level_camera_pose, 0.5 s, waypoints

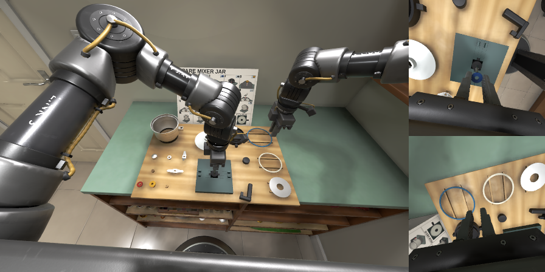R 293 472 428, 0 100 0, -5 0 -100, 16. L 43 498 289, 0 100 0, -4 0 -100, 23. Base. Camera 616, 0 76 65, 100 0 0
R573618357500600500495500400016 L511625322500600500496500400023 B500500500

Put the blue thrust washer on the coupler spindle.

L511630322501600500496500400000
